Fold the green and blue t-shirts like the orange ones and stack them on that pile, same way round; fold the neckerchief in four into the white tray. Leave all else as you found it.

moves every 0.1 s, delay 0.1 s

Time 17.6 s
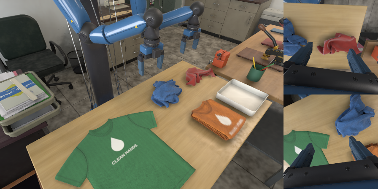C541 R509607413500600500584500554094e437572439 L572616484500600500584500554094e499581507

hold
B498498502
B492491506
B485482510
B479474515
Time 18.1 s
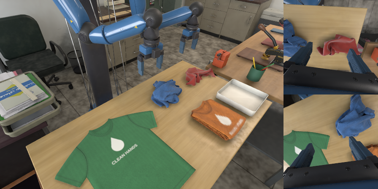C541 R508607414499600500583501555094e436572439 L570617486499600500583501555094e497581508

L494496501 B474468519
B471464522
B469463523
B470463523
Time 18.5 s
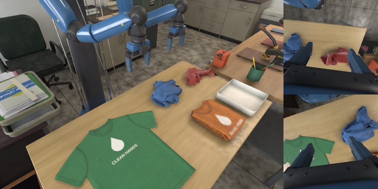C541 R493607421500600500580500560094e422572441 L550616497500600500580500560094e479581514

B472466521
B476471518
B481477514
B488485510
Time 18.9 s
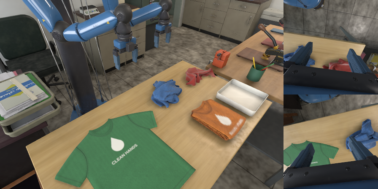C541 R479607427500600500576500565094e406572443 L531616506500600500576500565094e459581519

B495493504
hold
hold
hold
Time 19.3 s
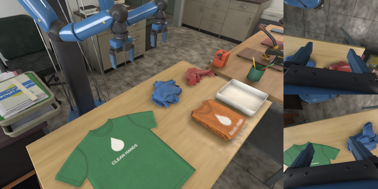C541 R476607428500600500575500566094e402572443 L528616507500600500575500566094e453581520

hold
hold
hold
R499504500e500504500 L499504500e500504500
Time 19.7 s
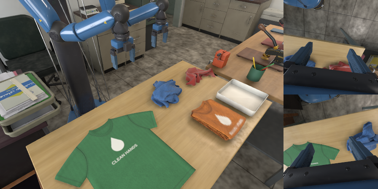C541 R477607428500600500575500566094e402572443 L528616507500600500575500566094e453581520

R501513500e500512500 L501513500e500512500
R502520500e500519500 L502520500e500519500
R501524500e499521500 L501524500e499521500
R500524500e499521500 L500524500e499520500
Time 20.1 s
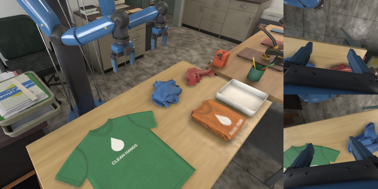C541 R477614428500600500575500566094e402577443 L529623507500600500575500566094e453586520

R499521500e500520500 L499521500e500520500
R499518500e500520500 L499518500e500520500
R499513500e501519500 L500513500e502520500
R500506500e501512500 L500506500e502512500
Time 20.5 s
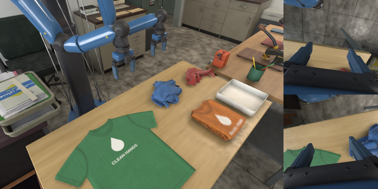C541 R477623428500600500575500566094e402586443 L528632507500600500575500566094e453595520

hold
L500500500
hold
hold
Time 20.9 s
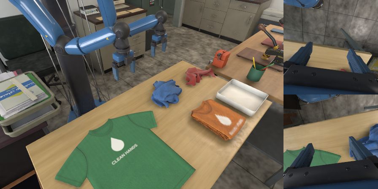C541 R477624428500600500575500566094e402589443 L529633507500600500575500566094e453598520

R495501491500496500500 L496499488500504500500
R491502480500491500494 L493498475500509500494
R487503471500488500500 L490498465500512500500
R483503466500486500490 L488498458500514500490
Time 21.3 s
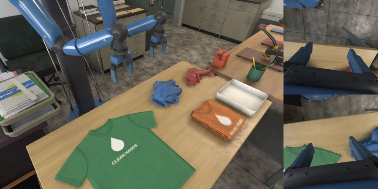C541 R473624420500600500567500574094e400589440 L526633498500600500582500557094e453598518

R482504465500485500500 L487498456500516500500
R483505465500484500488 L487498456500516500491
R483505466500484500500 L486499457499515500500
R484505467499485500496 L486499458499515500496
